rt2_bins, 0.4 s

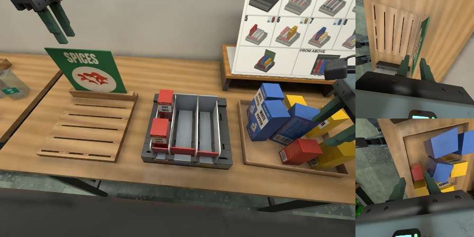R 387 -300 1007, 0 1 -100, 100 -1 0, 49. L 574 333 1090, 0 0 -100, 100 0 0, 28. Base. Camera 192 6 1285, 58 5 -81, 8 -100 0

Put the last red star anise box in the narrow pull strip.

0 128 117 92 127 128 128 137 128 128 128 128 128 128 190 128 128 128
